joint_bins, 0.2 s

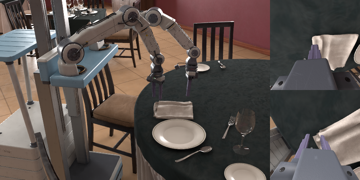R joints -40 61 94 11 23 -33, 628 133 43, -2 8 -100, 90 -44 -5, 34. L joints 4 70 69 17 47 -2, 801 168 54, -7 -22 -97, 25 -95 20, 0. Torso joints 766. Camera 914 -1396 839, -24 87 -44, 97 25 -4

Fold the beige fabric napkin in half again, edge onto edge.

127 128 129 120 128 109 108 130 127 129 131 128 125 0 128
